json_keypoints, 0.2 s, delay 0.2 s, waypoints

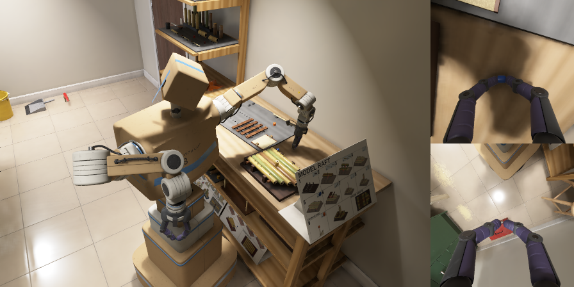R 322 -279 172, -3 -7 -100, 71 70 -7, 3, tips 0 -10 146, 0 10 146. L 276 621 24, -7 -1 -100, -13 99 0, 11, tips 0 14 145, 0 -14 146. Base. Camera 816 -631 1010, -54 59 -60, 74 68 1
{"right": {"points": [326.5, -271.2, 292.0, 314.1, -287.4, 173.2, 330.7, -271.2, 171.5], "thumb": [0.0, -10.0, 145.6], "index": [0.0, 9.8, 146.4]}, "left": {"points": [284.1, 622.3, 143.3, 274.1, 636.1, 23.5, 278.1, 605.6, 23.7], "thumb": [0.0, 13.5, 145.4], "index": [0.0, -13.8, 145.9]}, "base": [0.0, 0.0, 0.000]}

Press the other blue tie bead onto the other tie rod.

{"right": {"points": [326.5, -271.6, 292.0, 314.3, -287.2, 173.1, 330.6, -271.3, 171.5], "index": [0.0, 9.7, 146.2]}, "left": {"points": [285.0, 623.0, 138.5, 275.5, 631.6, 18.7, 278.1, 611.7, 18.8], "thumb": [0.0, 3.4, 141.5], "index": [0.0, 0.8, 139.8]}, "base": [0.6, -0.2, 0.000]}
